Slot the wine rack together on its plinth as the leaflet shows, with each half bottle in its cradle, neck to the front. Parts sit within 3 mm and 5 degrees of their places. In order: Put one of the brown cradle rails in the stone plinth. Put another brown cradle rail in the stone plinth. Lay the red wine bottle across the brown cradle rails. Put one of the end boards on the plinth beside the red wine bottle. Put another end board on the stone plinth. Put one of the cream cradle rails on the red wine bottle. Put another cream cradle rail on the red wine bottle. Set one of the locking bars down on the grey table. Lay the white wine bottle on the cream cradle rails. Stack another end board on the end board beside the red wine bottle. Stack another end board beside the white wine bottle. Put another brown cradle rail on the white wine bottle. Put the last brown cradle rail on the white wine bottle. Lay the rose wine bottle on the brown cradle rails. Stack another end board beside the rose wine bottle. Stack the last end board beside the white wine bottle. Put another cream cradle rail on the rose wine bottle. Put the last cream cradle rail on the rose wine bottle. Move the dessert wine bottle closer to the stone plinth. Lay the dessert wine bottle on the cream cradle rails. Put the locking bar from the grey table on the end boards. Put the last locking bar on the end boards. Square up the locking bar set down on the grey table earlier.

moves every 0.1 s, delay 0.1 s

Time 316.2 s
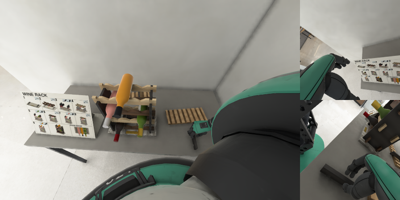C551 R573666315500600500400500506020t515530624i524564626m506564625r490540566l478539560e596583242 L367520299500600501544501410096t515512623i521394624m504394625r487393622l472396602e381541230 E473550

R500506499
hold
R500501500
Rt500503500i500496499m500498500
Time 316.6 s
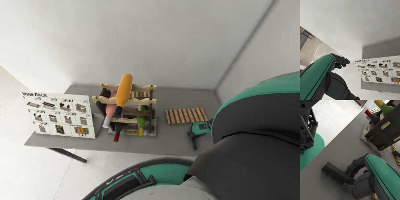C551 R573669315500600500400500506020t515530624i524564626m506564625r490540566l478539560e596584243 L367520299500600501544501410096t515512623i521394624m504394625r487393622l472396602e381541230 E473550

Rt500505500i500494499m500496500
Rt500505500i500494500m500496500
Rt500505500i500496500m500495500
Rt500501500i500501500m500495500
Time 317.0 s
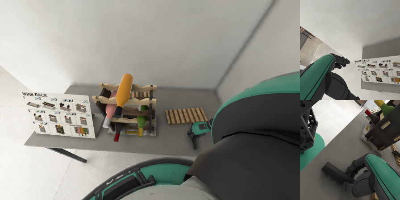C551 R573669315500600500400500506012t515534624i524559625m506561625r490540566l478539560e595584243 L367520299500600501544501410096t515512623i521394624m504394625r487393622l472396602e381541230 E473550

Rt500499500m500495500
Rt500504498i500497499m500500499r500500499
Rt501510497i499494499m500499498r500500498l501500498
R500499500t501513496i499493498m500497498r500500497
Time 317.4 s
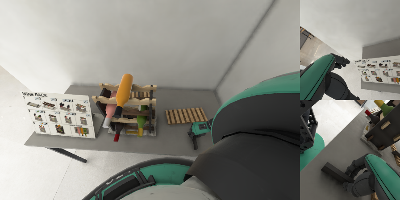C551 R573669315501600500400501506010t515533625i524559625m506558626r490540566l478539560e596584243 L367520299500600501544501410096t515512623i521394624m504394625r487393622l472396602e381541230 E473550

R500495500t501511497i499495498r500500497l501500497
R500490500r500500497
R500484500m499495498r500500497l501500497
R500480500r500500497
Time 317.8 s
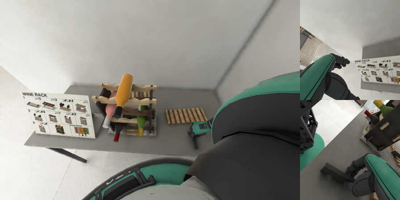C551 R573667315500600500400500507008t515536624i524558625m507559625r490540563l479539557e596583243 L367520299500600501544501410096t515512623i521394624m504394625r487393622l472396602e381541230 E473550

R500479500
R500480500r500501497l500500498
R501487500
hold
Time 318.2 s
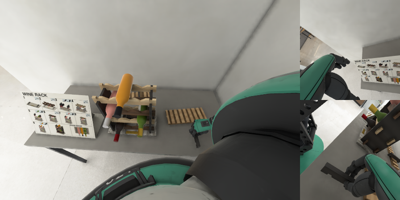C551 R573659315501600500400501507008t515536624i524558625m506559625r490540560l479539554e598581240 L367520299500600501544501410096t515512623i521394624m504394625r487393622l472396602e381541230 E473550

Ri499494498r500501498l500501499
hold
R498497501
R491485504r499501499l500501499
R484471508
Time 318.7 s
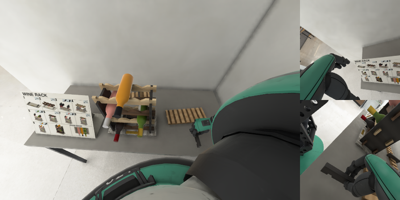C551 R573657315500600500400500506008t515536624i524558625m506559625r490541557l479540552e599580240 L367520299500600501544501410096t515512623i521394624m504394625r487393622l472396602e381541230 E473550

R478460511500501501500
R474455512
R473453513
R473453514
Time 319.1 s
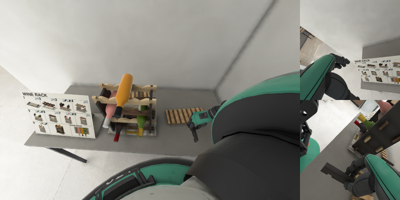C551 R565642319499600500400499507008t515536624i524558625m506559625r490542556l478541551e600579241 L367520299500600501544501410096t515512623i521394624m504394625r487393622l472396602e381541230 E473550

R473453514
R473453513
R473452513500500501500
R473452513
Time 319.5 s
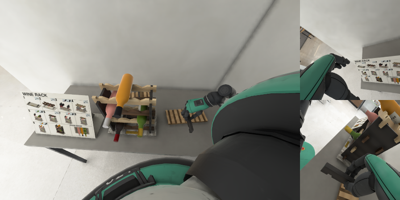C551 R553622325499600500400499507008t515536624i524558625m506559625r490542556l478541551e603578248 L367520299500600501544501410096t515512623i521394624m504394625r487393622l472396602e381541230 E473550

R473452513
R473453513500501501500
R473453514
R473453514
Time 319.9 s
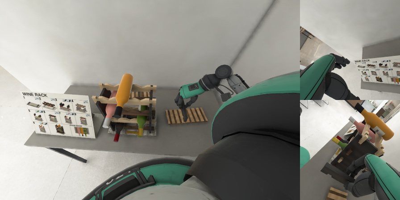C551 R542602330498600500400498508008t515536624i524558625m506559625r490542556l478541551e605576261 L367520299500600501544501410096t515512623i521394624m504394625r487393622l472396602e381541230 E473550

R473452513t502509498r500501499l500501499
R473452513
R473452513500501501500
R473452513500501502500e501462542
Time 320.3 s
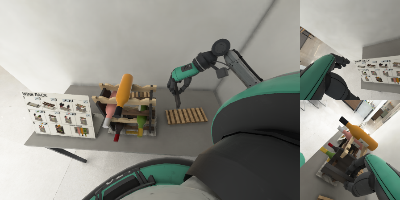C551 R530583335498600500400498508008t515535625i524558625m506558625r490543556l478542551e606569280 L367520299500600501544501410096t515512623i521394624m504394625r487393622l472396602e381541230 E473550

R474454513
R475457512e501449533
R477463511e494464528
R477470510500501502500e479494528
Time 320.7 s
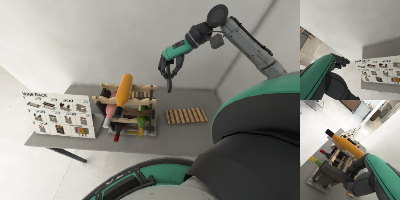C551 R519564340497600499400497508008t515535625i524558625m506558625r490543555l478542550e606550297 L367520299500600501544501410096t515512623i521394624m504394625r487393622l472396602e381541230 E473550

R475474508e469514529
R468479507e462514531
R457484507
R449494505501500501500
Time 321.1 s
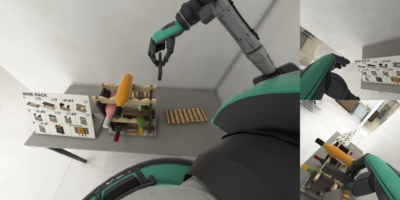C551 R508553344496600499400496509008t515535625i524558625m506558625r490543555l478542550e595551310 L367520299500600501544501410096t515512623i521394624m504394625r487393622l472396602e380541230 E473550

R446507501
R447517498
R449523497
R450526497
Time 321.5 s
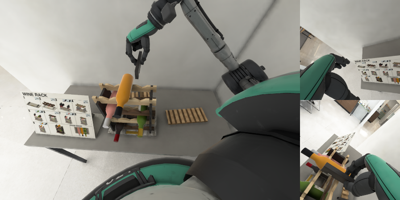C551 R487554345495600499400495509008t515535625i524558625m506558625r490543555l478542550e577554320 L367520299500600501544501410096t515512623i521394624m504394625r487393622l472396602e381541230 E473550

R450527497501501502500
R450527497
R451527497
R451527497
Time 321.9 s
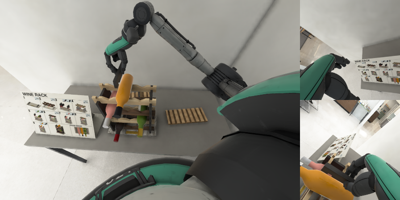C551 R466565344494600499401494509008t515535625i524558625m506558625r490543555l478542550e562559322 L367520299500600501544501410096t515512623i521394624m504394625r487393622l472396602e381541230 E473550

R452527496
R457524497
R466519498
R479512499
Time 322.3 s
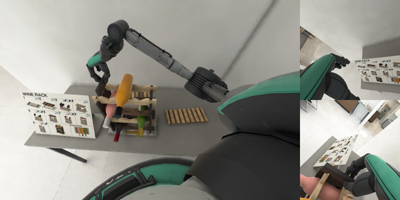C551 R446575343494600499401494509008t515535625i524558625m506558625r490543555l478542550e547562322 L367520299500600501544501410096t515512623i521394624m504394625r487393622l472396602e381541230 E473550

R491506499500500502500
R499502500
hold
hold
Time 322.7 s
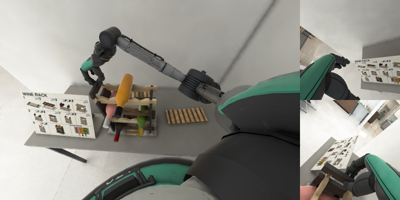C551 R440578343493600499401493509008t515535625i524558625m506558625r490543555l478542550e542563321 L367520299500600501544501410096t515512623i521394624m504394625r487393622l472396602e381541230 E473550

R499504501501501497500
R498508502502501494500
R499509501501501495500
R500509500
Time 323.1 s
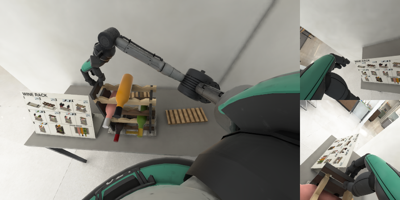C551 R440580343497600500401496510008t515535625i524558625m506558625r490543555l478542550e541562322 L367520299500600501544501410096t515512623i521394624m504394625r487393622l472396602e381541230 E473550

R501510500
R501510500
R501510500
R500508499
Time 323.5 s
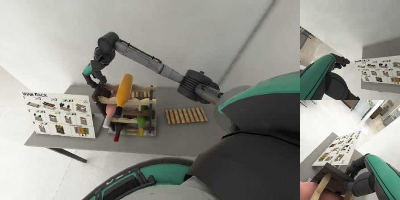C551 R440584343499600500401498510008t515535625i524558625m506558625r490543555l478542550e541564321 L367520299500600501544501410096t515512623i521394624m504394625r487393622l472396602e381541230 E473550

R500505499
R501504500
hold
R501502500
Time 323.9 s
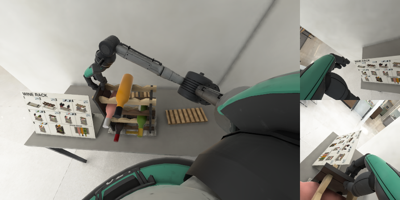C550 R440586343498600501401498510008t515535625i524558625m506558625r490543555l478542550e542565321 L367520299500600501544501410096t515512623i521394624m504394625r487393622l472396602e381541230 E473550

R501502500500500499500t500510497m500497499
hold
Rt500508498i499495499
Rt500503499i499498499m500499499
Rt500499500i500501500m500501500
Rt500499500m500501500
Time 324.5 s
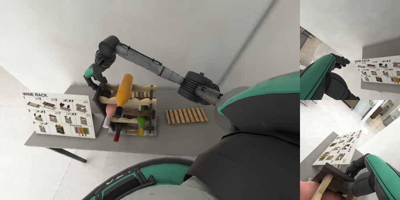C550 R440586343499600501401499510008t515535625i524558625m506558625r490543555l478542550e542565321 L367520299500600501544501410096t515512623i521394624m504394625r487393622l472396602e381541230 E473550

Rt500498500i500502500m500502500
R500500500t500498500i500502500m500502500
Rt500494500i500505500m500505500r500500501l500500501
Ri500505500m500505500r500498504l500498504
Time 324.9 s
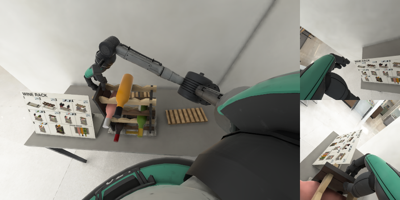C551 R441587343499600501401499510013t515533625i524560625m506561625r490543555l478542550e542565320 L367520299500600501544501410096t515512623i521394624m504394625r487393622l472396602e381541230 E473550

Rt500497500i500503500m500503500r500497505l501497504
Rr500499506l501499503
R500498500t500501499i500499500m500499500r500500503l501498503
R500486502r500500502l501498503
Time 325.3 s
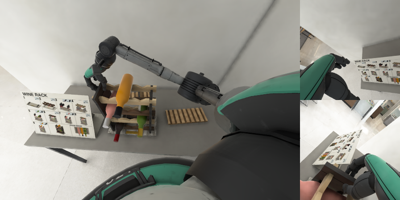C551 R440587343499600501401499510022t515528625i524565625m506565625r490540561l478540555e541565320 L367520299500600501544501410096t515512623i521394624m504394625r487393622l472396602e381541230 E473550

R500473507501499501500t500501500r500500502l501499503
R501475524502498502500r500500502
R503487541503497502500r500500502
R506498551505496503500r500500502l500501501
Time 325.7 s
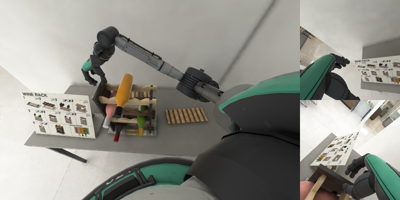C551 R441579348498600502400498509020t515529624i524564625m506564625r490540564l479538558e540561322 L367520299500600501544501410096t515512623i521394624m504394625r487393622l472396602e381541230 E473550

R511504553506495504500
R521511549505495504500
R530516543505495504500l500500501
R537521536506496504500
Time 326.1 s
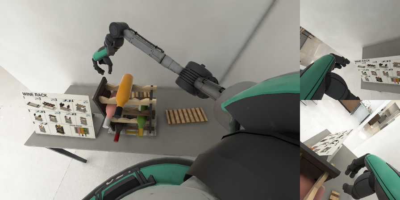C551 R445581369493599509400493502020t515529624i524564625m506564625r490540566l479539559e540558324 L367520299500600501544501410096t515512623i521394624m504394625r487393622l472396602e381541230 E473550

R540523532506496504500
R540524531505496504500
R540525531505495504500
R539525530505495504500
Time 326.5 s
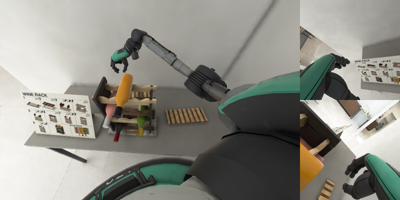C551 R461590384487598516401488495020t515529624i524564625m506564625r490540566l479539560e549561323 L367520299500600501544501410096t515512623i521394624m504394625r487393622l472396602e381541230 E473550

R538523529505496503500
R532519524504497502500
R524514518503498502500
R513508510502498501500
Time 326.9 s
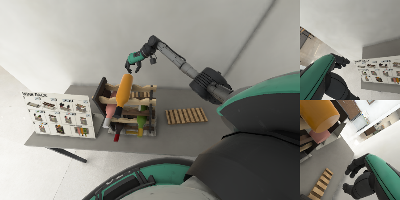C551 R476600396482596522402484489020t515529624i524564625m506564625r490540566l479539560e553563322 L367520299500600501544501410096t515512623i521394624m504394625r487393622l472396602e381541230 E473550

hold
hold
hold
hold
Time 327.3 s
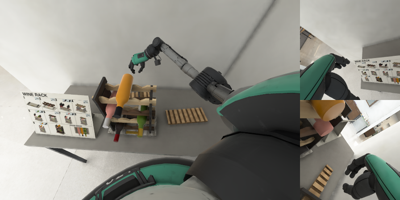C551 R480602398480595523402483487020t515529624i524564625m506564625r490540566l479539560e553562322 L367520299500600501544501410096t515512623i521394624m504394625r487393622l472396602e381541230 E473550

hold
R501501500 L500501500
R500504500e501505500 L500504500e500505501
R500510500e500513500 L500510500e500511501
R500517500e498522499 L500517500e499517501
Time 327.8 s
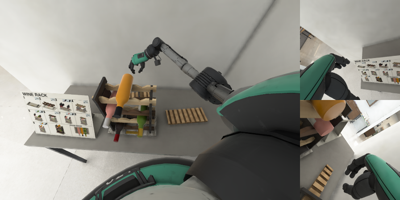C551 R480602399481595523402483487020t515529624i524564625m506564625r490540566l479539560e553562322 L367520299500600501544501410096t515512623i521394624m504394625r487393622l472396602e381541230 E473550

R500521500e498527499 L500521500e499521500
R500526500e498529499 L500525500e498524499
R499528500e497530499 L500528501e498526498
R499525500e498528500 L500526500e498524498
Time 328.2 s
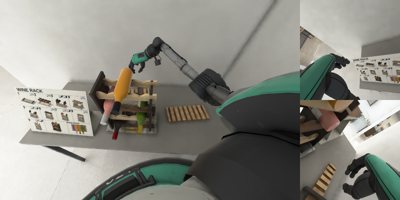C551 R480603398481595523402483487020t515529624i524564625m506564625r490540566l479539560e553564321 L367521298500600501544501410096t515512623i521394624m504394625r487393622l472396602e381542229 E473550

R499523499e499527500 L500522500e498522499
R501520500e500525501 L500519500e498519501
R500519500e501524501 L500518500e497518501
R500519500e501525502 L500520500e497519500
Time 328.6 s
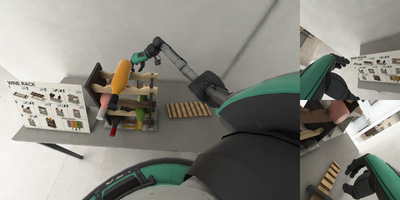C552 R481604396481595523402483487020t515529624i524564625m506564625r490540566l479539560e553566319 L368521297500600501544501410096t515512623i521394624m504394625r487393622l472396602e380542227 E473550

R500521500499500500500e500526501 L500522500e497521500
R500523500e500527501 L500522500e497521500
R500522500e501527501 L500522500e496521500
R500522500e502527501 L500522500499500500500e496521500
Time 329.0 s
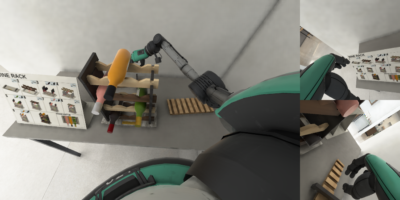C553 R482603394481596522402483487020t515529624i524564625m506564625r490540566l479539560e554567317 L369521295500600501544500410096t515512623i521394624m504394625r487393622l472396602e380541225 E473550

R500521500e502527501 L500521500e496520500
R500520500e502527502 L500520500e496520500
R500521500e502528501 L500521499e496522499
R500521500e501528502 L500521499e496522500
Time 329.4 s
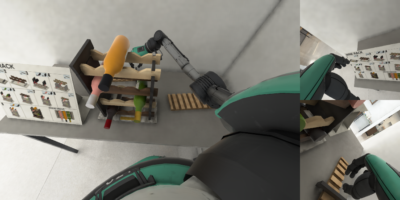C555 R483602391481595523402483487020t515529624i524564625m506564625r490540566l479539560e556569315 L370520292500600500544500410096t515512623i521394624m504394625r487393622l472396602e380540222 E473550

R500521499e502528501 L500521499e496521499
R500520500e502527502 L500520499e495520499
R500516500e502527503 L501516499e495519501
R500510500501500500500e502524503 L501511499501500500500e496515504
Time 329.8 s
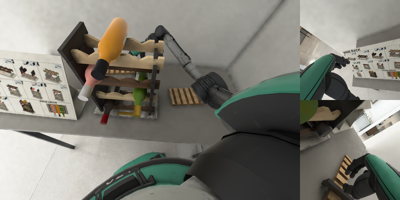C557 R485600388481596522402483487020t515529624i524564625m506564625r490540566l479539560e559570313 L372518289500600500544500410096t515512623i521394624m504394625r487393622l472396602e380538218 E473550

Re501514501
L501500499
hold
hold
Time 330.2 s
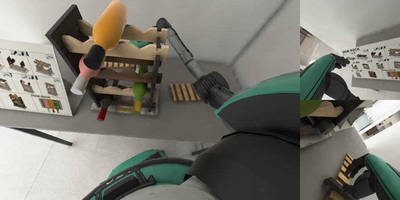C558 R487596386481595524402483487020t515529624i524564625m506564625r490540566l479539560e560570311 L374514286500600501544501410096t515512623i521394624m504394625r487393622l472396602e380536217 E473550

hold
hold
R498509514
R496517527500500501500
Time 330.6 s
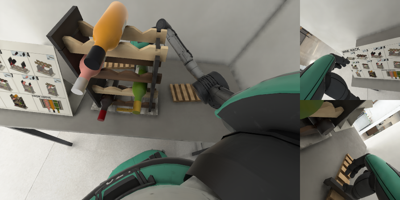C558 R486597386481595523402483487020t515529624i524564625m506564625r490540566l479539560e560570311 L374515287500600501544501410096t515512623i521394624m504394625r487393622l472396602e380536217 E473550

R495518530
R496515525500500501500
R497509514
L500500499
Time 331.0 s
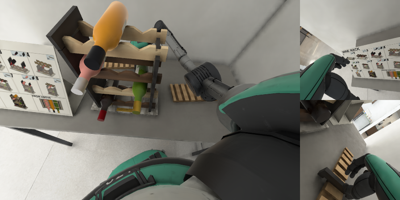C558 R485603397480595523402482487020t515529624i524564625m506564625r490540566l479539560e550563316 L374515287500600501544501410096t515512623i521394624m504394625r487393622l472396602e380536217 E473550

R500500500
R501500500
hold
hold
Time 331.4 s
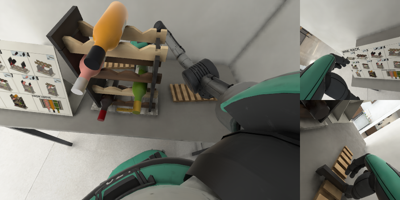C558 R485604398479595523402482487020t515529624i524564625m506564625r490540566l479539560e549562317 L373515286500600501544501410096t515512623i521394624m504394625r487393622l472396602e379536217 E473550

hold
hold
R500501499
hold
hold
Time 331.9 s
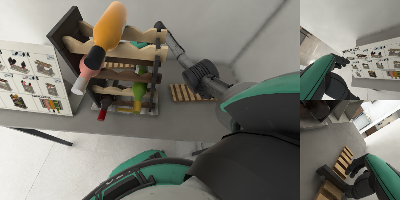C558 R485604398480595523402482487020t515529624i524564625m506564625r490540566l479539560e549563317 L373515287500600501544501410096t515512623i521394624m504394625r487393622l472396602e379536217 E473550

hold
R501503501
R502507502
R502512502
R501515501
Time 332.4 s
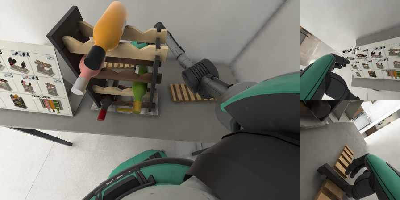C558 R485606399480595523402482487020t515529624i524564625m506564625r490540566l479539560e548562317 L373515287500600501544501410096t515512623i521394624m504394625r487393622l472396602e379536217 E473550

R500513500
R500510499
R501506499
R500503500
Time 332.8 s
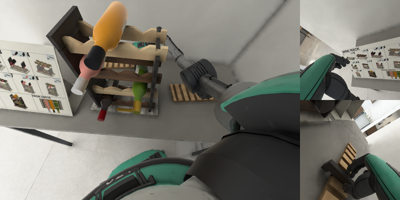C558 R485611399480595523402482487020t515529624i524564625m506564625r490540566l479539560e547563317 L373515287500600501544501410096t515512623i521394624m504394625r487393622l472396602e380536217 E473550

hold
R500500500
hold
Rt500505500i500495500m500496501
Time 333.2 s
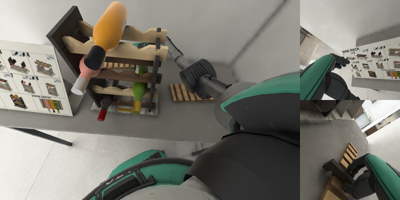C558 R485612399480595523402482487020t515529624i524564625m506564625r490540566l479539560e546562317 L373515287500600501544501410096t515512623i521394624m504394625r487393622l472396602e380536217 E473550

hold
Rt500505500i500495500m500495500
Rt500505500i500495500m500494500
Rt500501500i499500500m500494500
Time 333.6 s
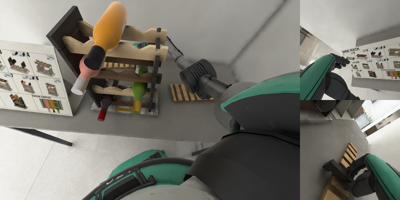C558 R485612399480595523402482487010t515534625i524559626m506559626r490540566l479539560e547563317 L373515287500600501544501410096t515512623i521394624m504394625r487393622l472396602e379536217 E473550

Rt500503499i499498499m500499499
Rt501508498i499497499m500498498r500500499l500500499
Rt501512496i499495498m500497497r500500497l501500497
R500497500
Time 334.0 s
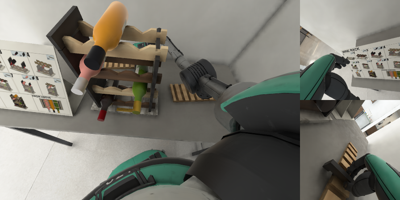C558 R485612399480595523402482487009t515535625i524559626m506558625r490540565l478539559e547563317 L373515287500600501544501410096t515512623i521394624m504394625r487393622l472396602e379536217 E473550

R500493499i499494499m499495498r500500497l501501497
R500487499i499494499r500500497l501500497
R500482500l500500498
R500479500r500500497l500500498
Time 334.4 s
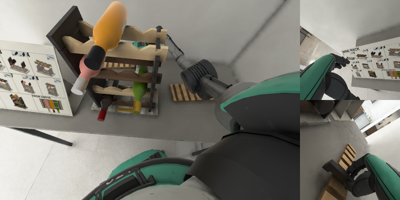C558 R485609398480595523402482487008t515535624i523558626m506558625r490540561l479539555e547563317 L373515287500600501544501410096t515512623i521394624m504394625r487393622l472396602e379536217 E473550

R500478500
R501483500t501511497m500495498r500501497l500501498
R500491500
R500498500
